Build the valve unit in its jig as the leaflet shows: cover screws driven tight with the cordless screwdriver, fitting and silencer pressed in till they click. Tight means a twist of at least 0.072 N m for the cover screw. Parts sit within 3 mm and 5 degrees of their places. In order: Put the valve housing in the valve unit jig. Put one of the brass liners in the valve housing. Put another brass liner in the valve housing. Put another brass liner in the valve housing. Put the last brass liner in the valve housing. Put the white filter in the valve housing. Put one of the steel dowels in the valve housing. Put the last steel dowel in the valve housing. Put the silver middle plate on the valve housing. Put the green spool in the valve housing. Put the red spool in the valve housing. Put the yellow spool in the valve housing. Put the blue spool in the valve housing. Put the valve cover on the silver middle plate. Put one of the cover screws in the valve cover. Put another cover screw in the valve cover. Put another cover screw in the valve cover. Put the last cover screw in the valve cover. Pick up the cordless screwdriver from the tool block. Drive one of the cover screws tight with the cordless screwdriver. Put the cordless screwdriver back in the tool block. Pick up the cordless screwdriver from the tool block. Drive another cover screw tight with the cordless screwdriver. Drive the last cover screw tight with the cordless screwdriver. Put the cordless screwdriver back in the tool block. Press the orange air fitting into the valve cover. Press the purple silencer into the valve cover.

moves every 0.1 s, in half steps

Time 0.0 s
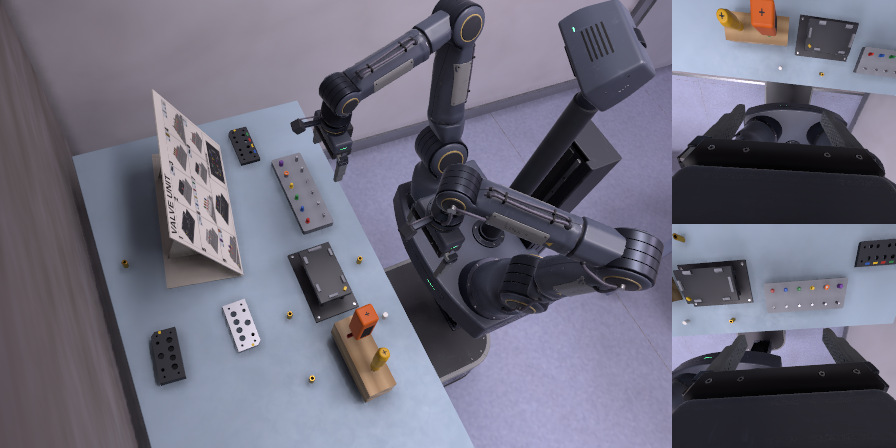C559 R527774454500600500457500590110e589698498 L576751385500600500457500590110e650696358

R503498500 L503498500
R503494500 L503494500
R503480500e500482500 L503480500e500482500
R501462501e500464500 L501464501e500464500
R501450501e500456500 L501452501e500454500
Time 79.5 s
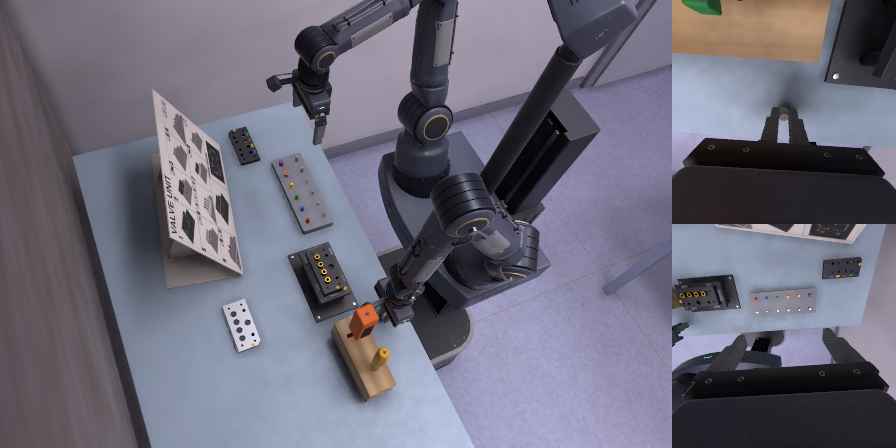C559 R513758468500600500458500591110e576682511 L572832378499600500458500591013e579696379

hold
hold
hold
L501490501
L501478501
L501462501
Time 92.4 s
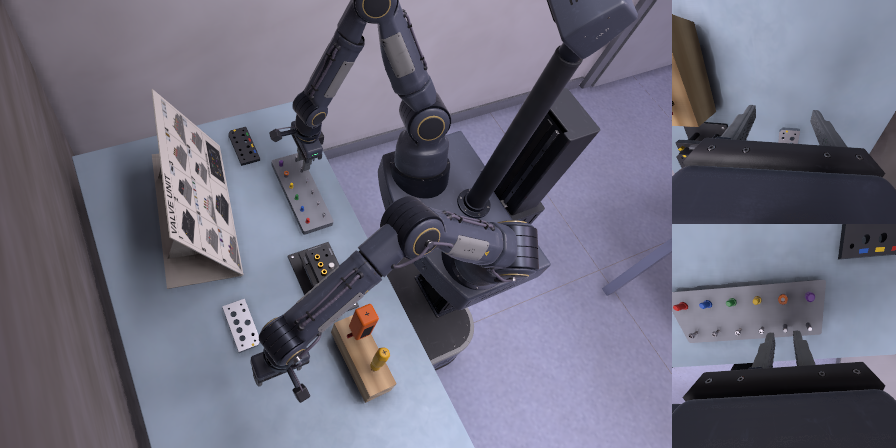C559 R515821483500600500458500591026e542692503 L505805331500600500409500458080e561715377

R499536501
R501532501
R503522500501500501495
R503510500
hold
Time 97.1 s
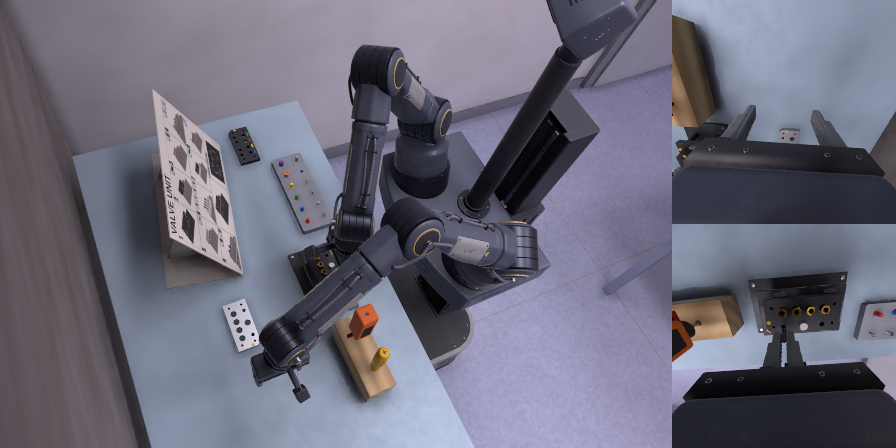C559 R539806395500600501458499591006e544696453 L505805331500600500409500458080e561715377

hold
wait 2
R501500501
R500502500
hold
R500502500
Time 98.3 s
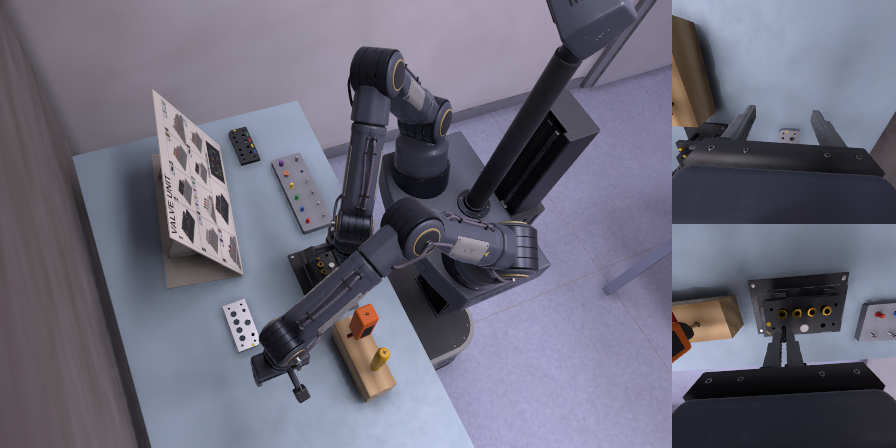C559 R539808395500600501458499591006e544696452 L505805331500600500409500458080e561715377

R500502500
R500504500
hold
R501502501
hold
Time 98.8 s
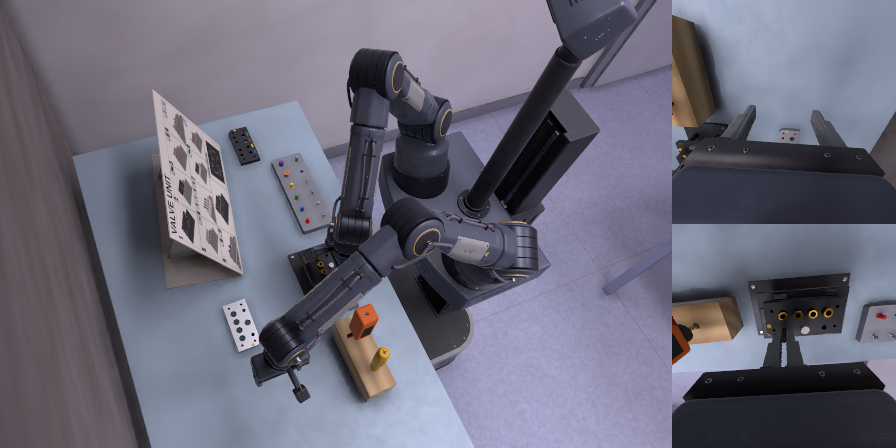C559 R539808394500600501458499591006e544697452 L505805331500600500409500458080e561715377

R501500501
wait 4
R501500501
R501502501
R501504501
hold
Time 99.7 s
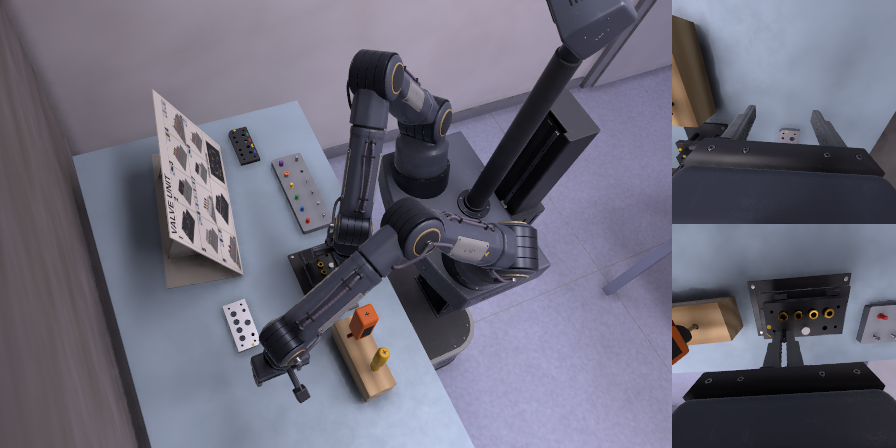C559 R539809394500600501458499591006e544697451 L505805331500600500409500458080e561715377

R500504503
R500506503
hold
R500502500
R501502501
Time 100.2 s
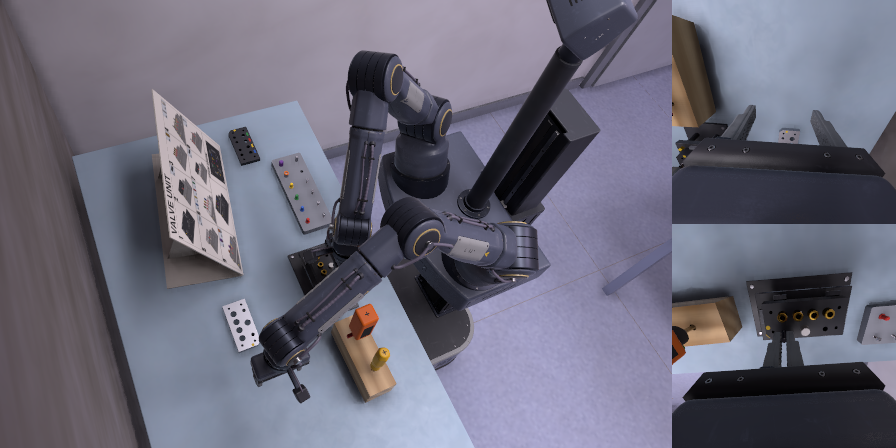C559 R539810395500600501458499591006e543698451 L505805331500600500409500458080e561715377

R501502501
R501502501
R501504501
R501504501
R501504501
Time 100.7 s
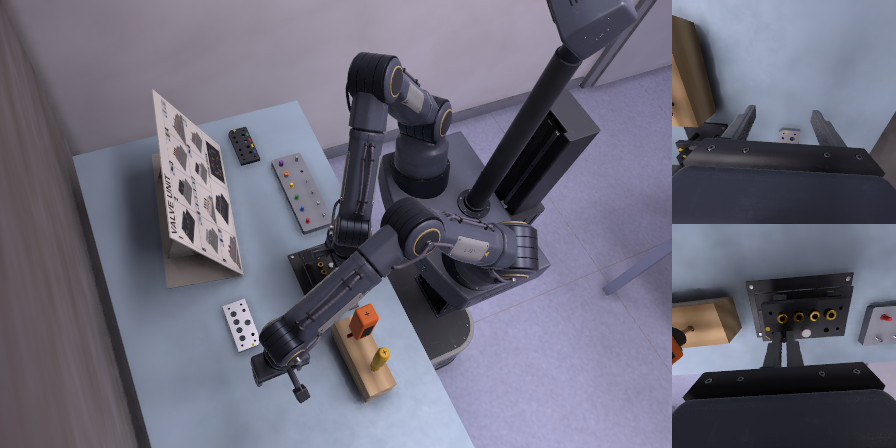C559 R539811395500600501458499591006e543698450 L505805331500600500409500458080e561715377

hold
R501504501
R501504501
R501504501
R501506501
hold
R501508501
hold
R501498501
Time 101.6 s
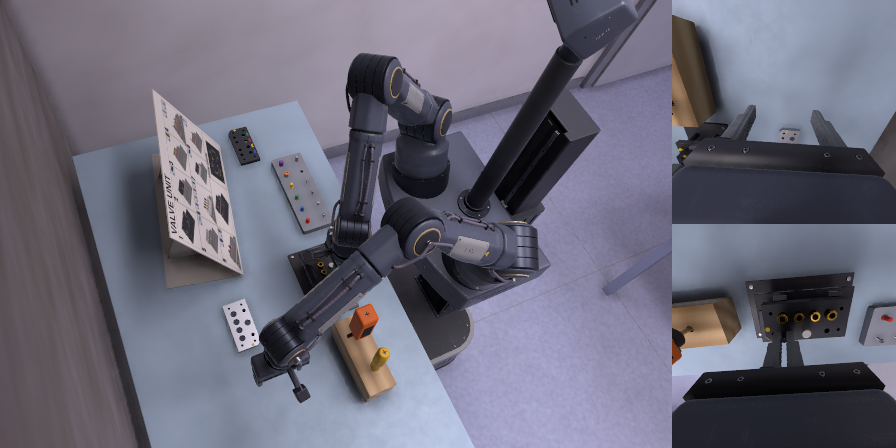C559 R539812395500600501458499591006e543698450 L505805331500600500409500458080e561715377

hold
hold
hold
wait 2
R501500501499500501514
R501500501499500501511
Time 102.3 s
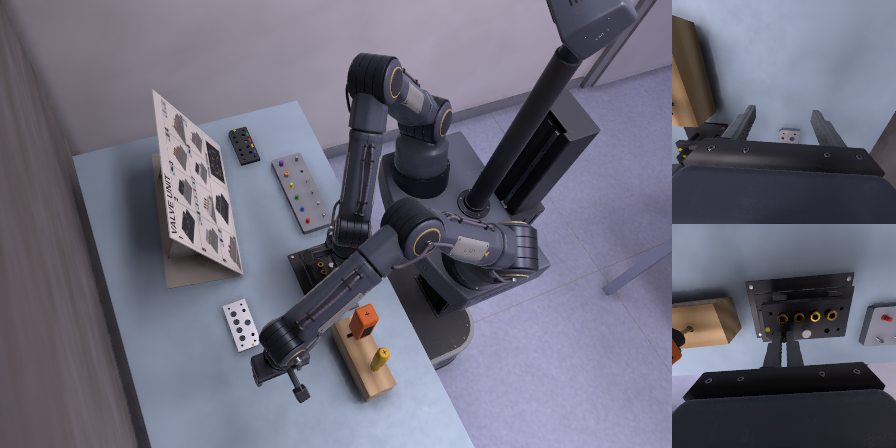C559 R539812395500600501458499591006e543698450 L505805331500600500409500458080e561715377

hold
hold
hold
hold
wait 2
R501486501
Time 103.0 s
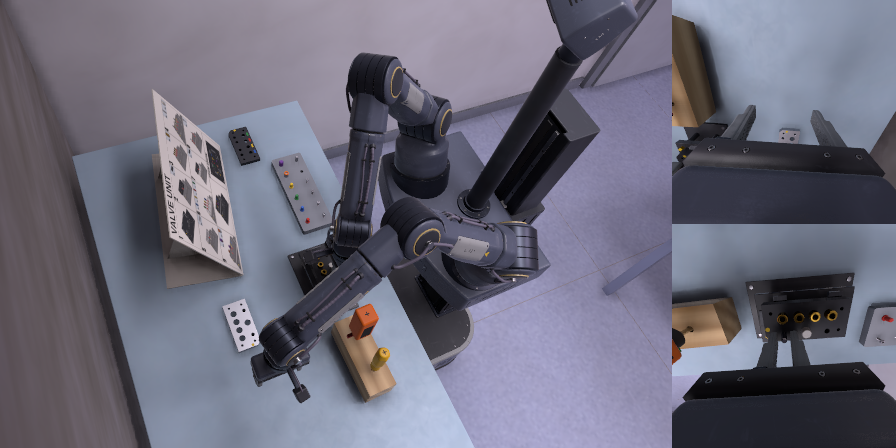C559 R539812395499600500458499591017e543698450 L505805331500600500409500458080e561715377

R500472503
R496454510
R493446526500502500505
R484464556
R479490583500500500504
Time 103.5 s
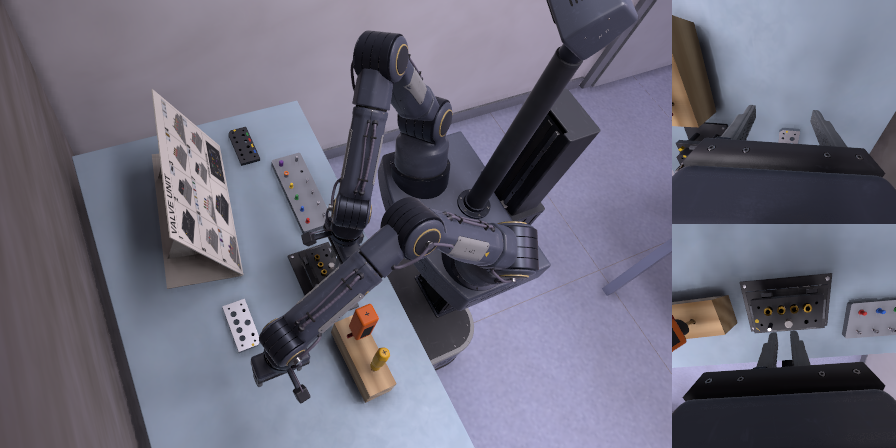C559 R536802403499600500459500591017e545692460 L505805331500600500409500458080e561715377

R475502593
R475504596501500499504
R475502593
R475498593500500500500
R476498592
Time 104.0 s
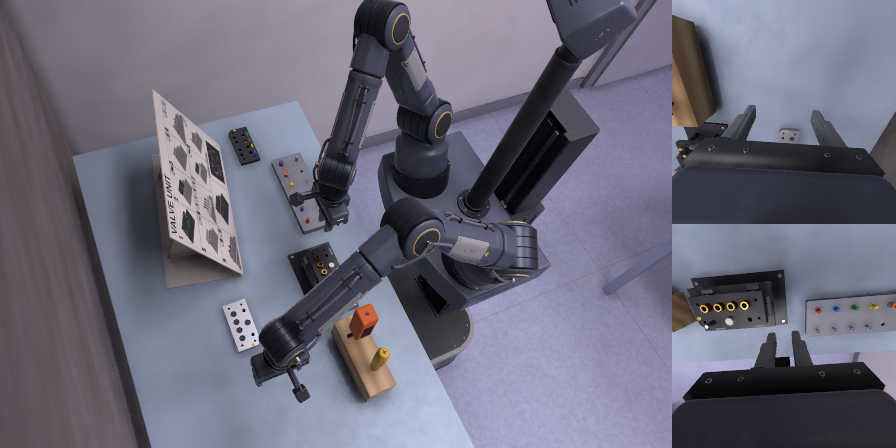C559 R529803427500600500459500591022e546688478 L505805331500600500409500458080e561715377

R476502592500500500504
R475504593
R475506596
R476508595
R478510593
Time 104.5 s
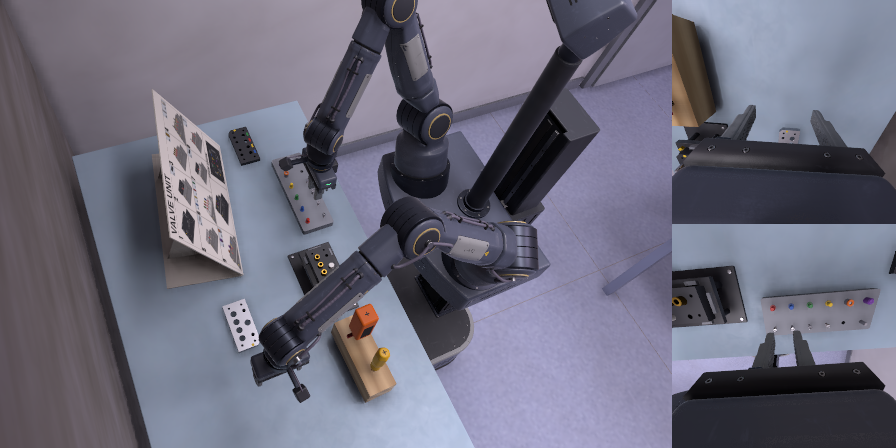C559 R522805452500600500459501591026e550686493 L505805331500600500409500458080e561715377

R478514596
R479516592
R477514590
R475514593
R476518592
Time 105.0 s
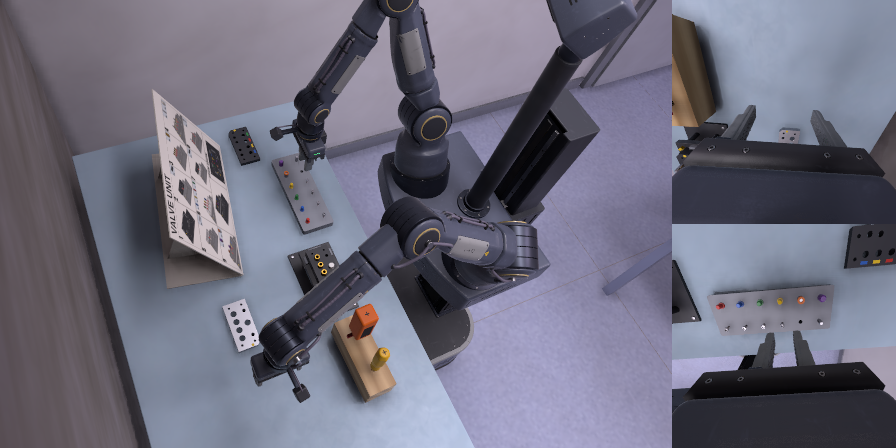C559 R515809477500600499459501591026e552687503 L505805331500600500409500458080e561715377

R479522589
R481532577
R486542560
R490538537
R497526519
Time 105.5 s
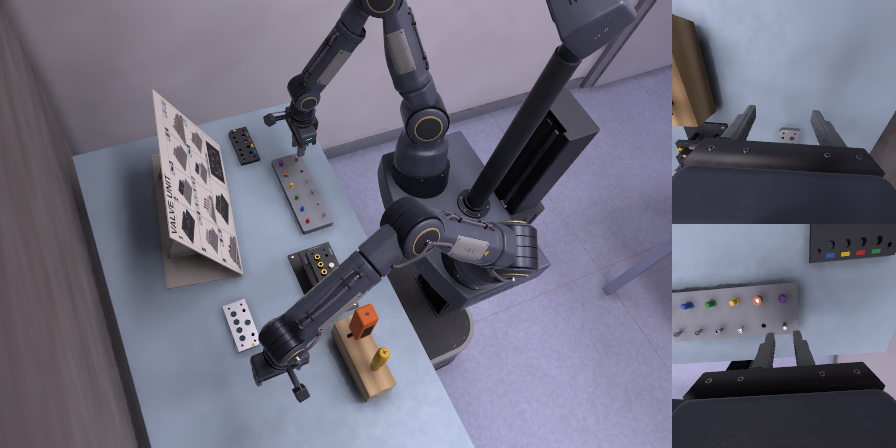C559 R510818493500600500459501591026e547691507 L505805332500600500409500458080e561715377

R500512506
hold
hold
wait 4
R503498497
hold
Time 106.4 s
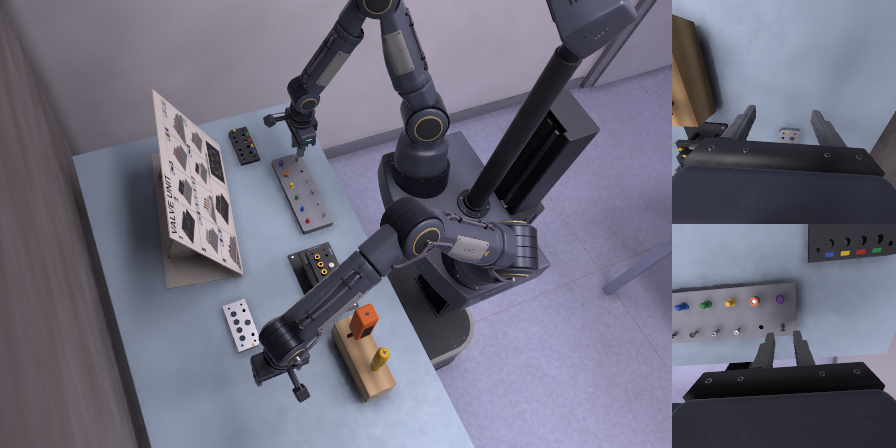C559 R510819493500600500459500591026e545692507 L505805332500600500409500458080e561715377

hold
hold
R501506499
R501516499500500500503
R500530497
R500540497
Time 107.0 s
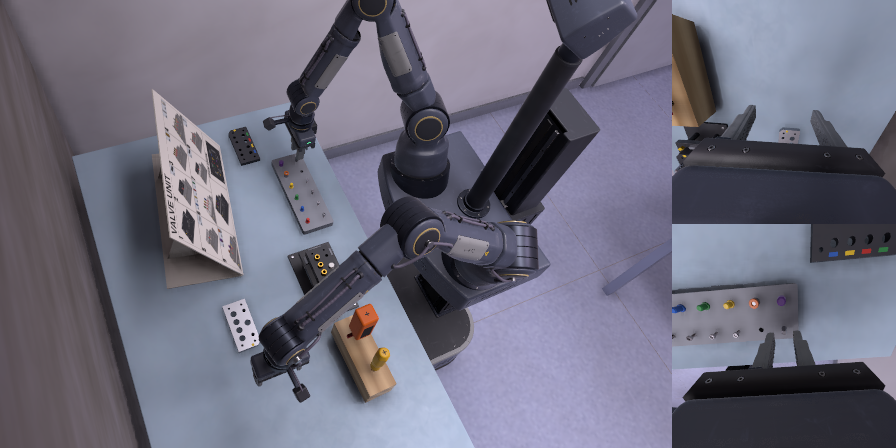C559 R510823492500600500459500591026e542693506 L505805331500600500409500458080e561715377

R501536499
R503524500500500500495
R503510500
hold
R503498500501500501505
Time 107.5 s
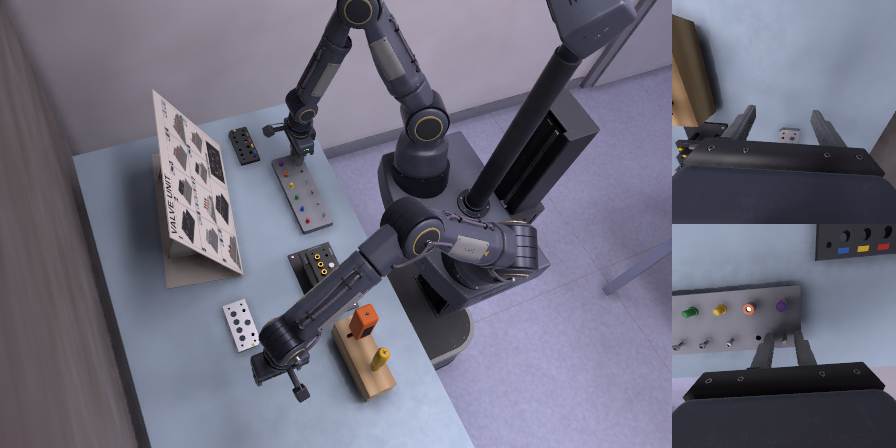C559 R510829492500600500459500591029e536697505 L505805332500600500409500458080e561715377

hold
hold
hold
hold
hold
R503498500500500500476
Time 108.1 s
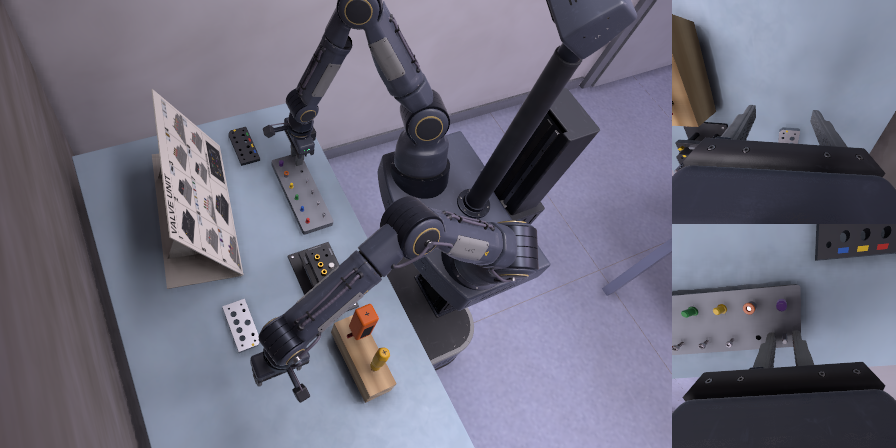C559 R510829492500600500459500591024e536697504 L505805331500600500409500458080e561715377

hold
hold
hold
hold
hold
R501490499
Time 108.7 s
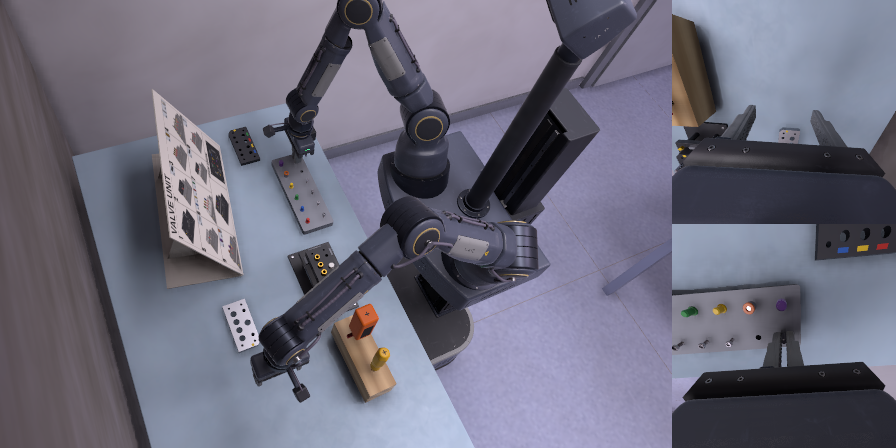C559 R510829492500600501459500591006e536697504 L505805332500600500409500458080e561715377

R501480499
R501460499
R501442496e548472519
R502432480
R505432462
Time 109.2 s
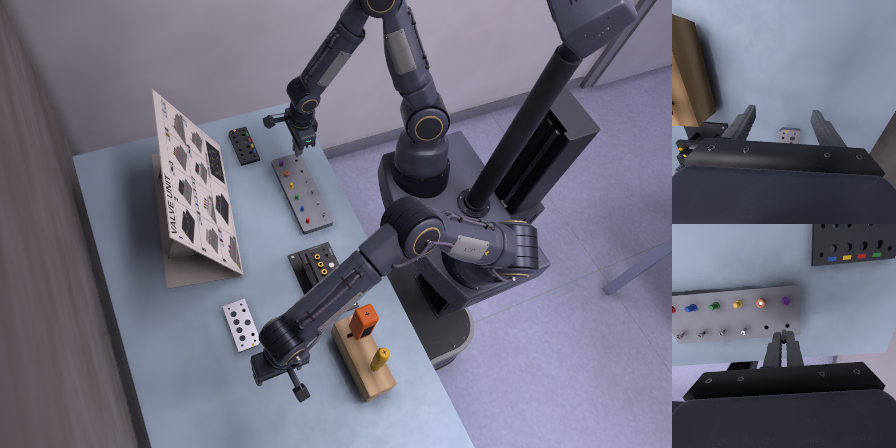C559 R510815490500600500459500591006e546691507 L505805332500600500409500458080e561715377

R510448436
R513466420
R516476411
R517476410
R518478411
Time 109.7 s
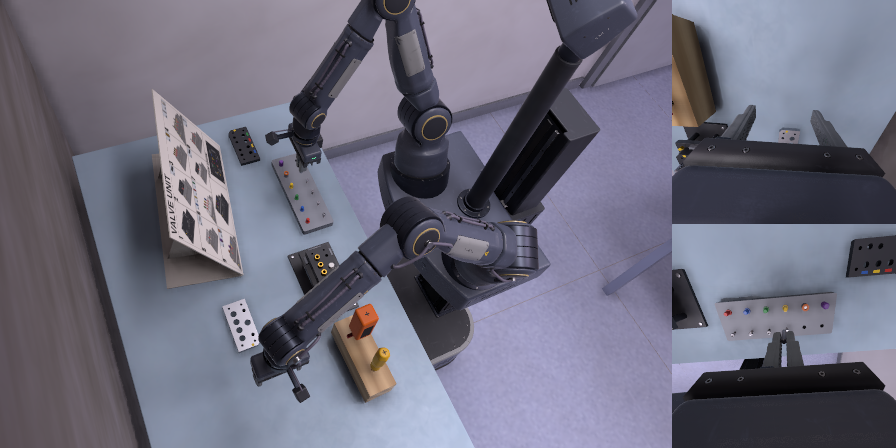C559 R513807468500600501459499591006e550687501 L505805331500600500409500458080e561715377

R518478411
R521478411
R523478410
R523482413
R524486414
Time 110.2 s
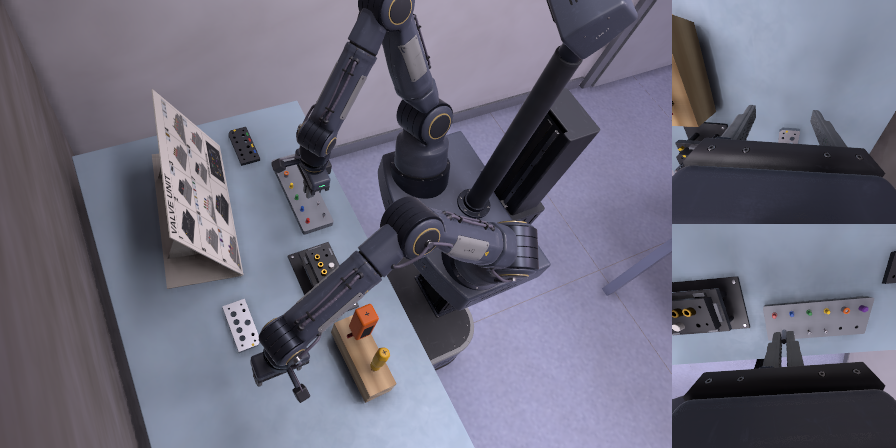C559 R519802445500600501459499591006e548687492 L505805331500600500409500458080e561715377

R527492417
R531496415
R533498413
R533498413
R535498413
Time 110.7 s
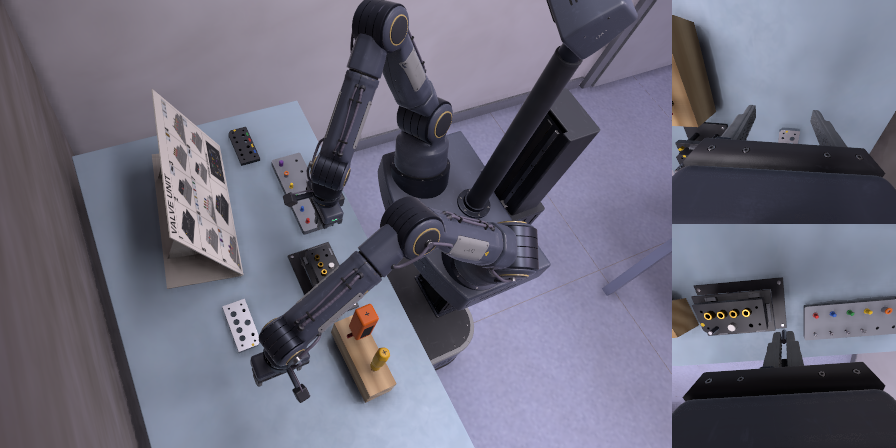C559 R527801422500600501459499591006e545688477 L505805331500600500409500458080e561715377

R534502420
R527512435
R518524454
R509526478
R503520494
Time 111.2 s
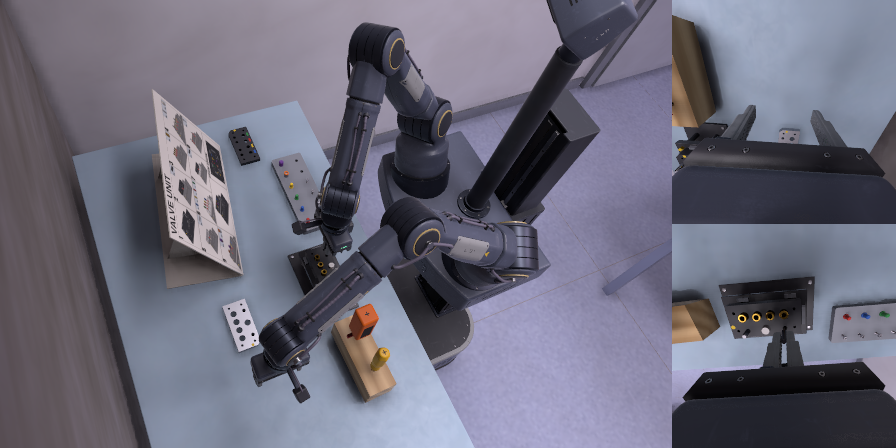C559 R532806409500600501459499591006e543692464 L505805331500600500409500458080e561715377

R501510501
hold
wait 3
R500500503
R502500504
hold
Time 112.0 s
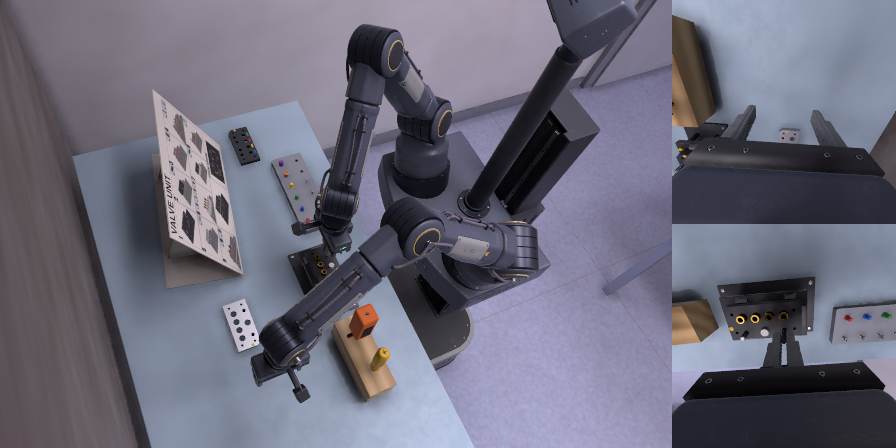C559 R532807409500600500459500591006e543693463 L505805331500600500409500458080e561715377

R501498501
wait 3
R501500501
R501502501
R501504501
R501504501
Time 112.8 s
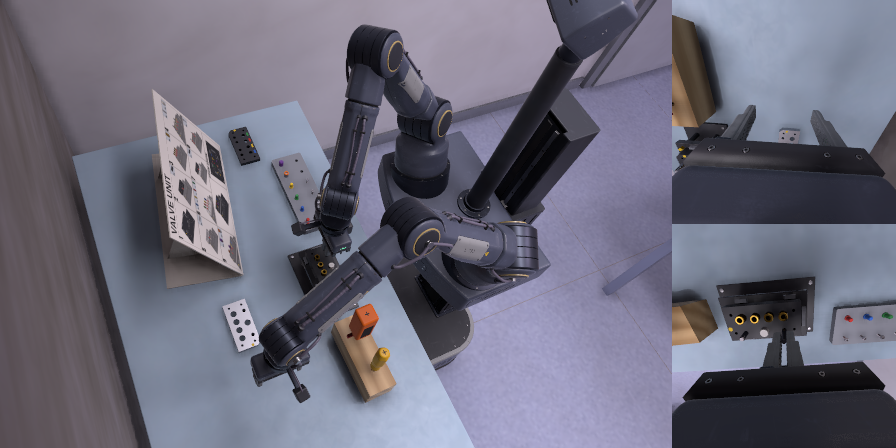C559 R532808409500600501459500591006e543693463 L505805331500600500409500458080e561715377

R501504501
hold
R501502501
R501504501
R501504501
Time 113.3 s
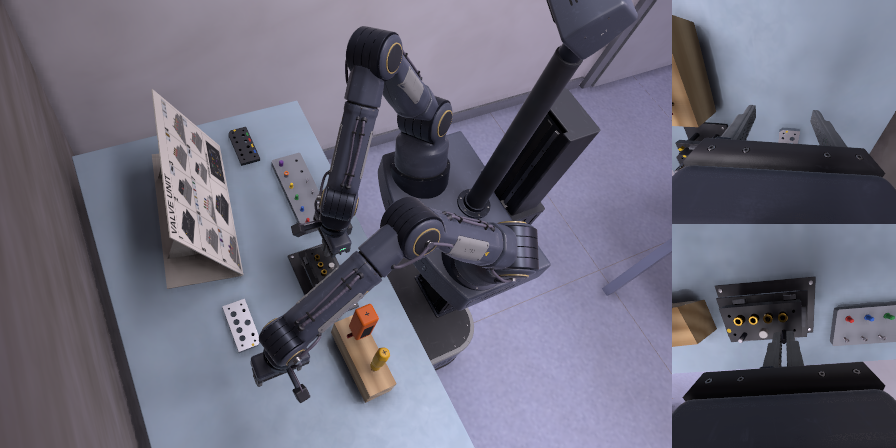C559 R531809409500600501459500591006e542693462 L505805331500600500409500458080e561715377

R501504501
hold
R501504499
R501506499
R503508500
R501510501
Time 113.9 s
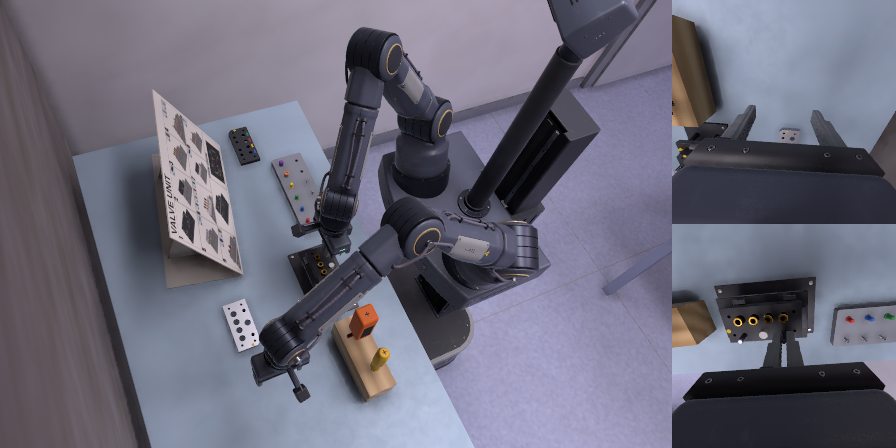C559 R531809409500600501459499591006e542693462 L505805331500600500409500459080e561715377

R501498501
hold
hold
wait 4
R503498500
hold
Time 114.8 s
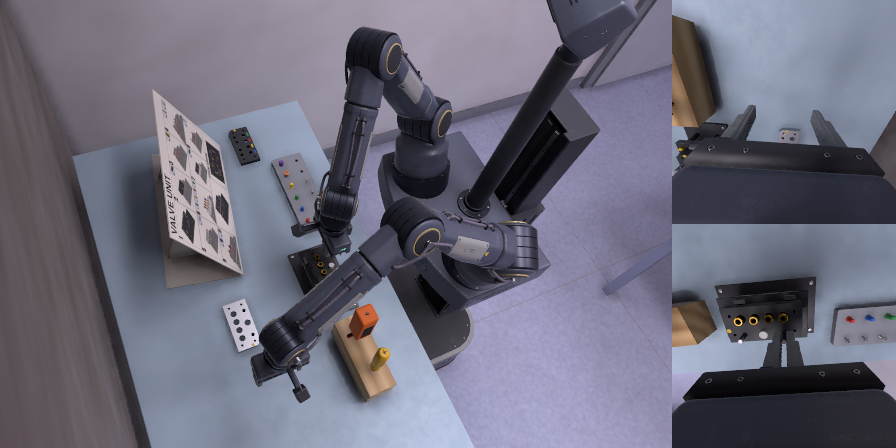C559 R532809409500600501459500591006e542693462 L505805331500600500409500458080e561715377

R504498501
hold
R503500503
R503504503
hold
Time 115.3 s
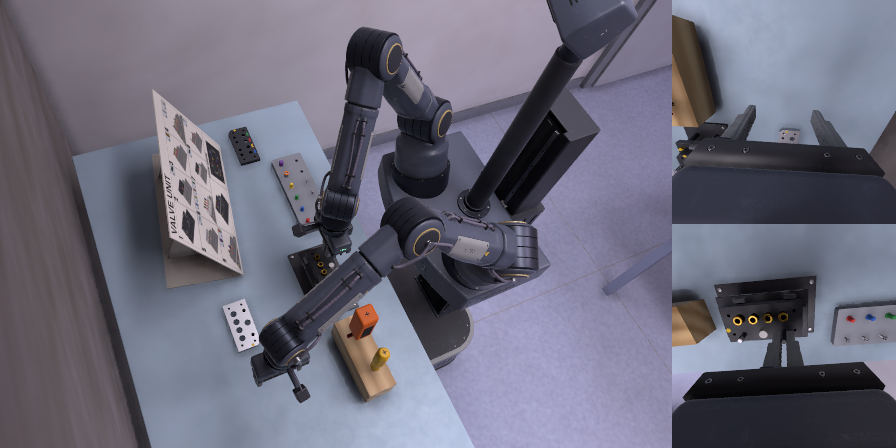C559 R532810410500600501459500591006e542693462 L505805331500600500409500458080e561715377

R501504501
R503506500
hold
R503502500
R503504500
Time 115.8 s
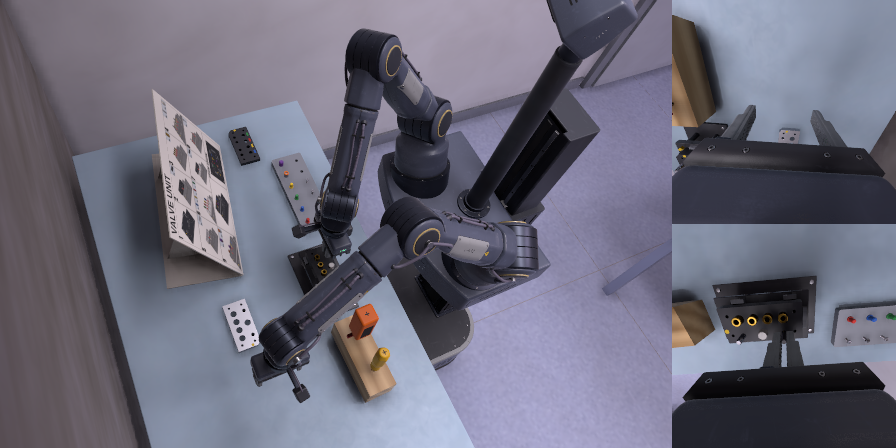C559 R532811410500600501459499591006e542694461 L505805331500600500409500458080e561715377

R503504500
R503504500
R503504500
R503504500
R503504500
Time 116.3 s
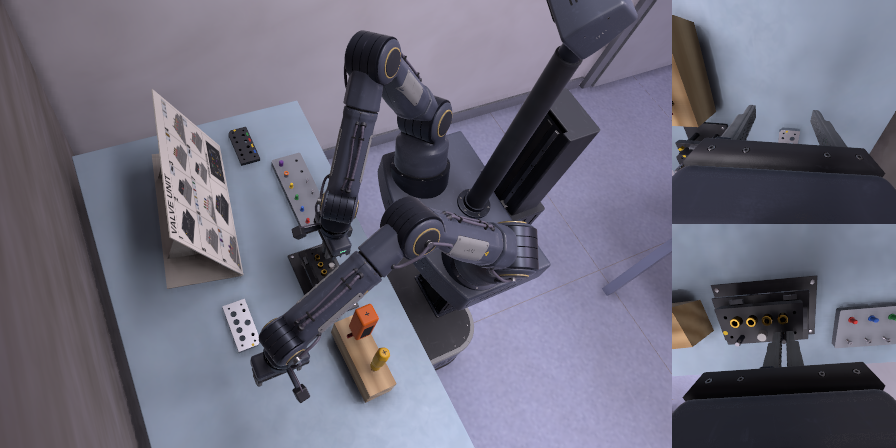C559 R532812410500600501459499591006e542694460 L505805331500600500409500458080e561715377

R503504500
hold
R501502501
hold
hold
R501498501 L501498501
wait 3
R501500501500500500515
R501500501500500500511
hold
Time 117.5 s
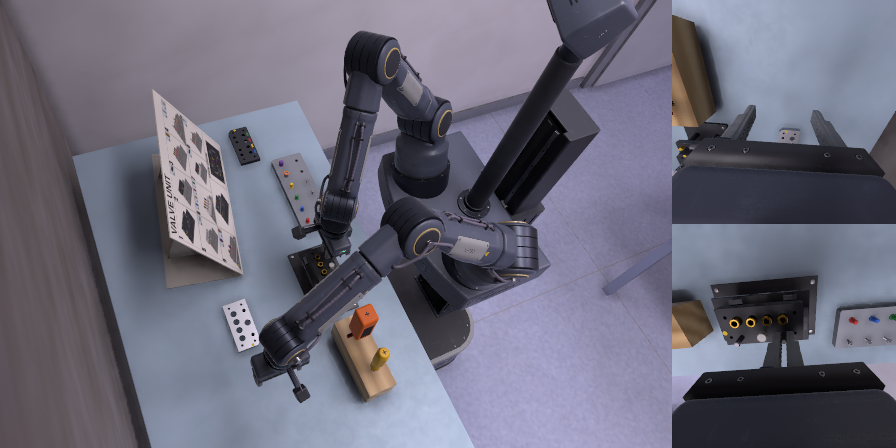C559 R532812410500600501458500591006e541694460 L505805331500600500409500458080e561715377

hold
hold
hold
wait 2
R501488501 L499498504
R501476501 L498498509
